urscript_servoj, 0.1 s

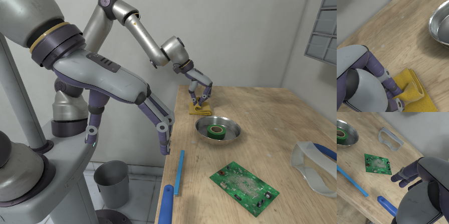R joints -17 -12 129 -43 39 37, 382 -278 188, 0 0 -100, 100 2 0, 106, tips 16 -12 136, 28 115 137, 5 116 138, -18 116 134. L joints -9 28 115 -87 18 78, 585 172 40, 0 0 -100, -100 10 0, 2, tips 16 -33 137, 22 -51 137, 6 -51 137, -12 -53 134. Camera 453 -533 372, 0 88 -47, 100 0 0
servoj([-0.2893, -0.2178, 2.2487, -0.7462, 0.6721, 0.6441]) # right
rq_move(0) # right
set_thumb([0.016, -0.012, 0.136]) # right
set_index([0.028, 0.115, 0.137]) # right
set_middle([0.005, 0.116, 0.138]) # right
set_ring([-0.018, 0.116, 0.134]) # right
servoj([-0.1514, 0.4910, 2.0115, -1.5248, 0.3118, 1.3571]) # left
rq_move(251) # left
set_thumb([0.016, -0.033, 0.137]) # left
set_index([0.022, -0.051, 0.137]) # left
set_middle([0.006, -0.051, 0.137]) # left
set_ring([-0.012, -0.053, 0.134]) # left

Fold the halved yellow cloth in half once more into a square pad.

servoj([-0.1518, 0.4913, 2.0108, -1.5242, 0.3124, 1.3556]) # left
rq_move(255) # left
set_thumb([0.018, -0.054, 0.130]) # left
set_index([0.022, -0.046, 0.134]) # left
set_middle([0.005, -0.051, 0.135]) # left
set_ring([-0.013, -0.058, 0.135]) # left
